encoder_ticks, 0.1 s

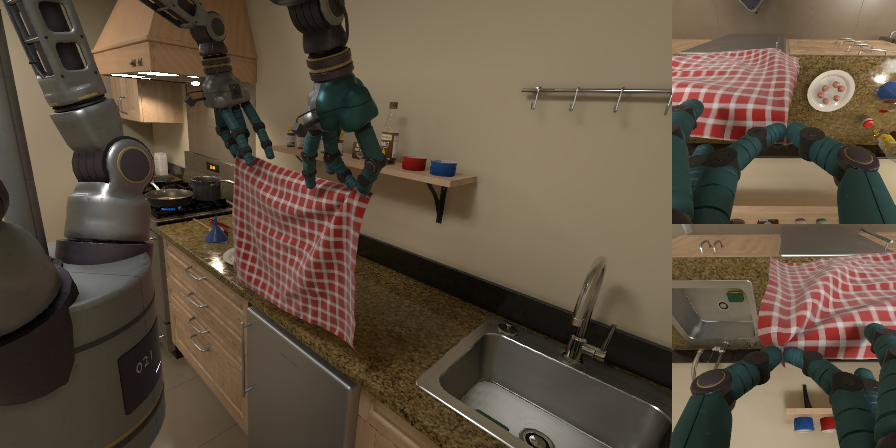R joints -19 20 22 107 -28 45 -81, 596 162 520, 29 30 -91, -71 71 0, 0, tips 0 -17 232, 37 124 232, 0 11 234, -37 125 232. L joints 66 -37 9 130 -2 56 -103, 226 536 527, 17 17 -97, -71 70 0, 0, tips 0 18 231, 37 -125 232, 0 -8 234, -37 -124 232. Torso joints 283. Camera 541 -620 669, 2 95 -31, 100 0 7
1826,2277,2294,3263,1732,2565,1129,0,0,-17,232,37,124,232,0,11,234,-37,125,232,2801,1624,2152,3530,2030,2682,872,0,0,18,231,37,-125,232,0,-8,234,-37,-124,232,283

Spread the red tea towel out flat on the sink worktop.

1837,2250,2302,3272,1751,2576,1113,0,0,-6,227,37,124,232,0,-7,227,-37,125,232,2798,1602,2147,3520,2027,2721,870,0,0,10,227,37,-125,231,0,7,227,-37,-125,231,284
